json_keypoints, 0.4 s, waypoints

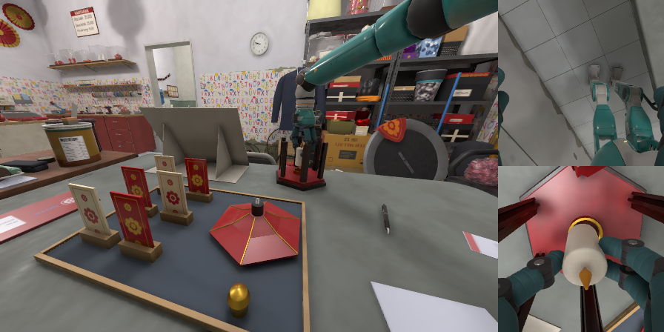R 448 -629 115, -2 0 -100, -92 39 2, 28, tips 0 -21 145, 12 23 146, -12 23 147. L 426 236 332, 0 0 -100, 0 -100 0, 126, tips 0 75 145, 12 -74 147, -12 -74 147. Base. Head -46 20. Camera 168 -67 271, 66 -67 -34, -72 -70 0
{"right": {"points": [450.2, -629.1, 234.8, 469.5, -638.1, 114.4, 425.7, -619.7, 115.4], "thumb": [0.0, -21.4, 145.1], "index": [11.5, 23.2, 146.5], "middle": [-11.5, 23.2, 146.5]}, "left": {"points": [426.3, 236.4, 452.2, 426.3, 163.0, 332.3, 426.4, 309.1, 332.0], "thumb": [0.0, 75.1, 145.4], "index": [11.5, -74.1, 146.5], "middle": [-11.5, -74.1, 146.5]}, "base": [0.0, 0.0, 0.000], "head": [-0.799, 0.347]}

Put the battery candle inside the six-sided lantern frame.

{"right": {"points": [448.6, -627.6, 230.8, 461.5, -633.9, 110.6, 430.9, -621.0, 111.2], "thumb": [0.0, -10.0, 141.3], "index": [11.5, 12.4, 143.5], "middle": [-11.5, 12.4, 143.6]}, "left": {"points": [425.8, 235.7, 452.9, 425.9, 162.6, 332.9, 425.8, 308.7, 332.9]}, "base": [0.0, -0.1, 0.000], "head": [-0.794, 0.360]}
